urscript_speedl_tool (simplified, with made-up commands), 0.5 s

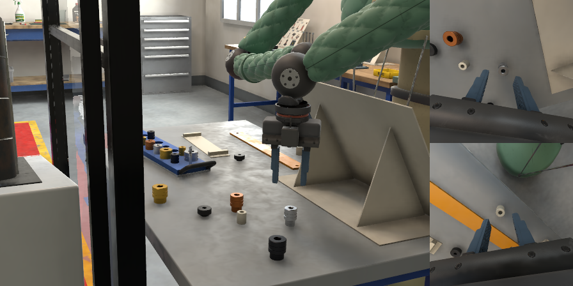R 256 386 1546, 0 100 0, 98 0 -22, 40. L 155 363 1050, 0 100 1, 97 0 -23, 45. Base. Camera 462, 0 27 96, 100 -1 0

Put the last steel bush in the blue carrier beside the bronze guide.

right: speedl(in_tool([0.000, -0.002, 0.001, 0.00, 0.00, 0.00]), a=5)
right: rq_move(163)
left: speedl(in_tool([-0.005, 0.006, 0.033, 0.00, 0.00, 0.00]), a=5)
left: rq_move(150)
set_base([0.000, 0.000, 0.000])
